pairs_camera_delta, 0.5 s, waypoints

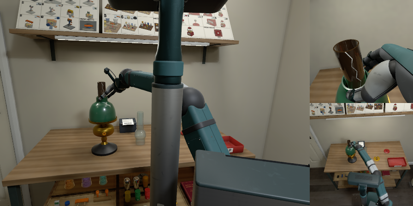R -275 -32 941, -77 59 23, 12 -22 97, 52, tips 15 13 124, 21 81 125, 4 80 125. Camera 504, 2 -97 -23

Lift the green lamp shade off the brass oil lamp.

position x=+1 y=-16 z=-4 rotation rx=+0.2 ry=+0.2 rz=+0.0 grip=-15 thumb thumb_x=+2 thumb_y=+18 thumb_z=-2 index index_x=+0 index_y=-12 index_z=-1 middle middle_x=+0 middle_y=-6 middle_z=-1
